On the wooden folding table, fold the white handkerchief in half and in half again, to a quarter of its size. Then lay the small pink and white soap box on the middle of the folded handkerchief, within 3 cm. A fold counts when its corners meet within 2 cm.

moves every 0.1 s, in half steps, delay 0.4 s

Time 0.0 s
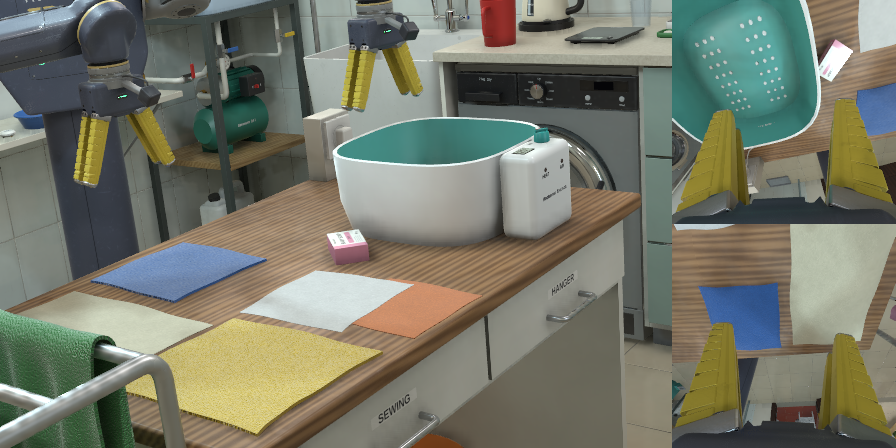C517 R405605676500600500425500434110e320555680 L510599737500600500425500434110e436497731

hold
L502500501
L510500502503502497500
L526498503505508493500
L544494503509514488500e504524489
L560490505512518485500e502538484
L571488503518522481500e503548480
L585482502524528477500e504556478
L594474499527534474500e502566477
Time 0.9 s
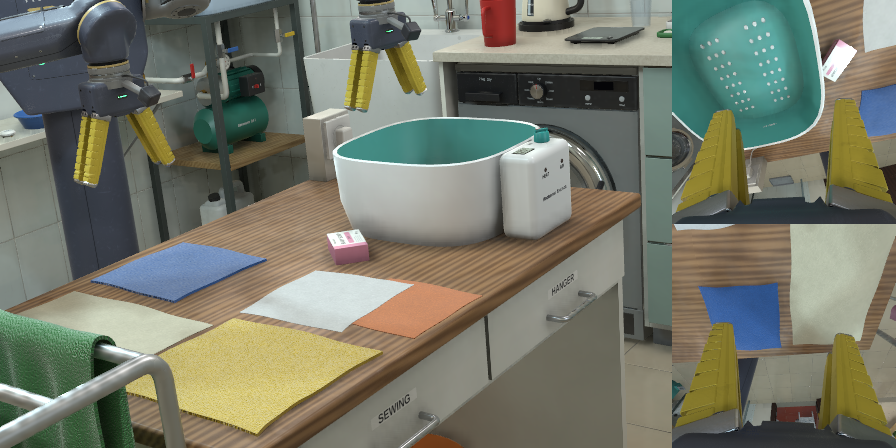C517 R405605676500600500425500434110e320555680 L514599737503600502422504437110e436500730

L597468491532540471500e502574477
L599460481539544470500e500582477
L597454468544548469500e500590478
L590452455550552470500e498596482
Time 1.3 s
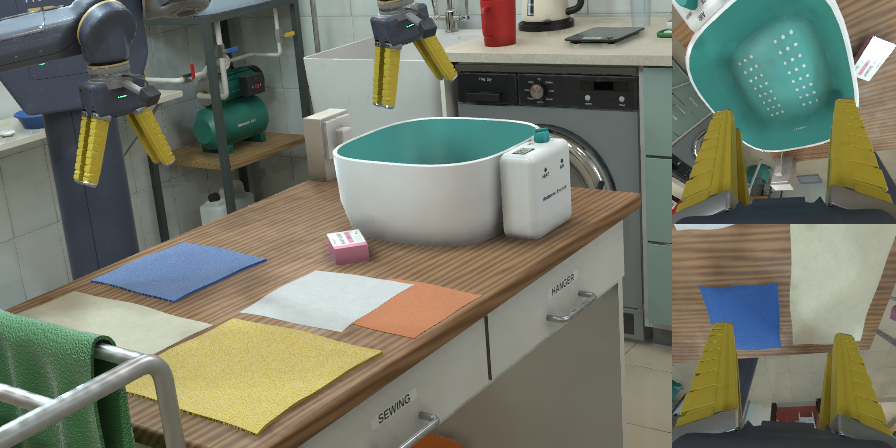C517 R405605676500600500425500434110e320555680 L530596738519597515414524454110e438511726

L579450438556554470500e495600485
L564452419560556471500e492604488
L547460402562556472500e490606492
L529472389565556475500e488606498
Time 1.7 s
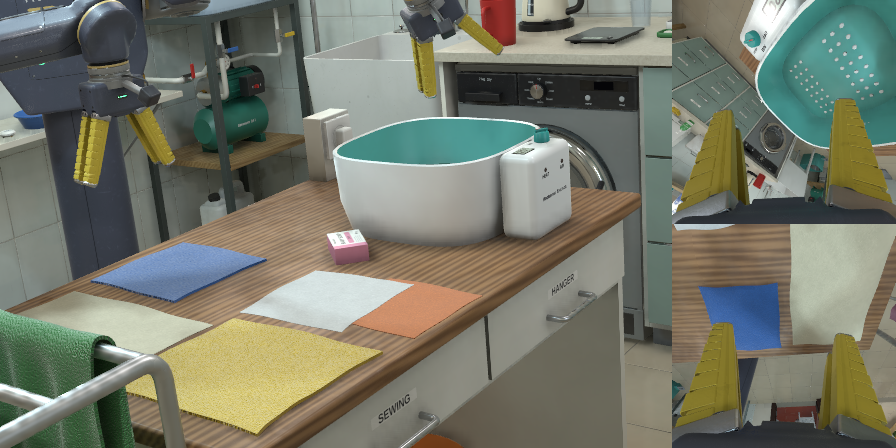C517 R405605676500600500425500434110e320555680 L551587734545584531413549495110e439529721

L510488376567554476500e487604501
L491504369568552478500e485600507
L475520367565550480500e483596511
L462534373563548481500e482590513
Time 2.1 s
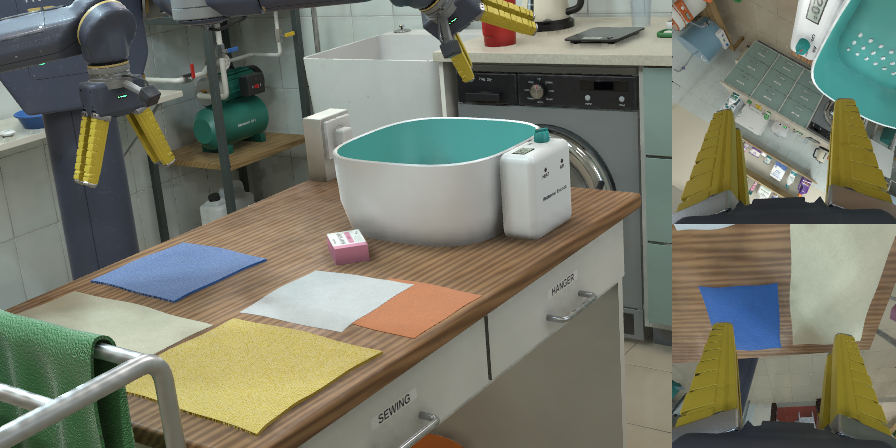C517 R405605676500600500425500434110e320555680 L564577716573557538432553550110e438550720

L454546383559544484500e482582515
L446554392555540484500e483572517
L446556405548534486500e484564515
L448556421540530489500e486554514
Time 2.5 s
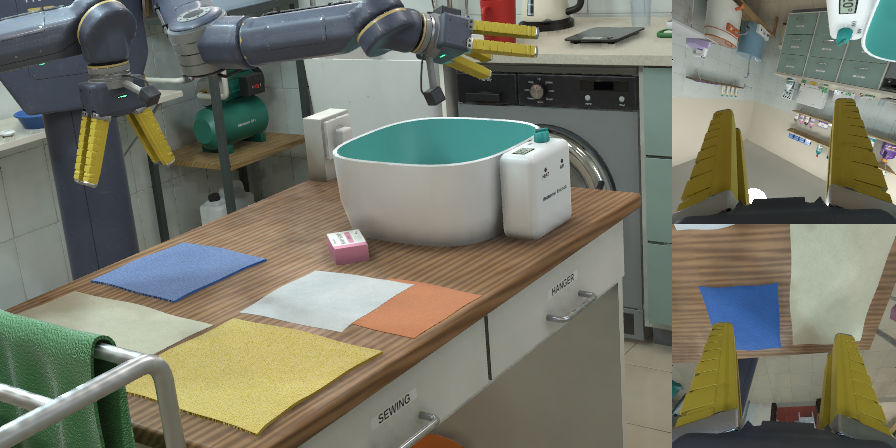C517 R405605676500600500425500434110e320555680 L561579689592528529464525590110e436569722

L456548441531522492500
L464540459524516494500
L478526475515512495500
L490512488
